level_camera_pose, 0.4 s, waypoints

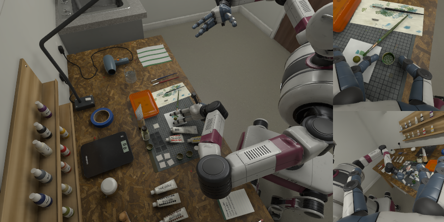R 215 469 798, -31 7 -95, -86 41 31, 126, tips 0 -76 145, 23 103 129, 0 74 147, -23 103 129. L 102 822 613, -44 70 57, 82 5 57, 45, tips 0 32 145, 23 -102 129, 0 -31 146, -23 -102 129. Camera 842, -1 80 59, 100 1 0
R554617450469507405414541531126t500500500i500500500m500500500r500500500 L526705403456570557582505557045t500500500i500500500m500500500r500500500

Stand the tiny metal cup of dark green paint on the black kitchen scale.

R554617449469507405414541531126 L526705403456570557582506557024t500488500m500512500
